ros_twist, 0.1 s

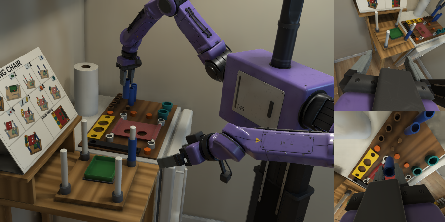R 211 -697 1036, 1 -9 -100, -99 -13 0, 30. L 474 46 1139, 20 -79 -58, -97 -24 0, 94. Base. Camera 1059 784 1735, -53 -72 -44, -82 56 7

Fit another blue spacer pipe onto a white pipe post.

right_twist: {linear: {x: 0.123, y: 0.166, z: 0.071}, angular: {x: -0.05, y: 0.02, z: 0.44}}
right_gripper: {position: 0.000}
left_twist: {linear: {x: 0.000, y: 0.000, z: 0.000}, angular: {x: 0.00, y: 0.00, z: 0.00}}
left_gripper: {position: 0.094}
cmd_vel: {linear: {x: 0.000, y: 0.000}, angular: {z: 0.00}}
